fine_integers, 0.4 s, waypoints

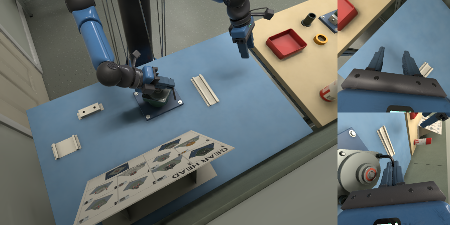R 455 52 127, 3 87 -49, 2 49 87, 5. L 379 380 146, 35 40 -85, 75 -66 0, 47. Base. Camera 832 -62 763, -38 12 -92, 23 97 3
45543,5199,12707,571,27011,15707,547,37919,37980,14580,-25711,-11543,-7368,4735,0,0,0

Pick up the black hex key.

45355,5310,12583,556,27007,15657,0,37938,37992,14557,-25712,-11543,-7362,4736,4,10,1
